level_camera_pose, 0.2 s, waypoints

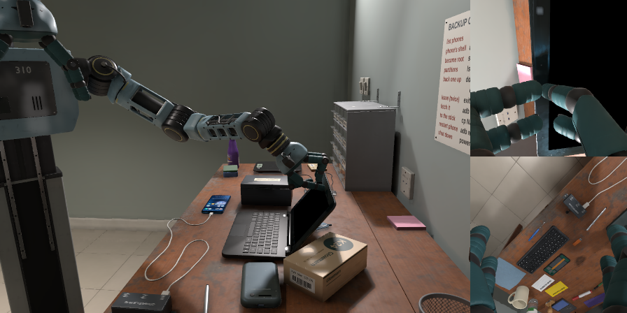R -304 7 513, 0 100 0, 81 0 58, 112, tips 19 -66 131, 19 66 131, -19 66 131, -19 -66 131. L 203 270 806, 68 72 -12, -71 69 12, 0, tips 1 -1 132, 19 -13 105, -19 -13 106, -19 13 106. Camera 416, -1 22 97, 100 4 0
R424502378500600500581500558112t500500500i500500500m500500500r500500500 L551567451568572488429569512000t500500500i500500500m500500500r500500500

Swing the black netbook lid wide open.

L549567453568572488429569512000t500501499i500499500r500500501
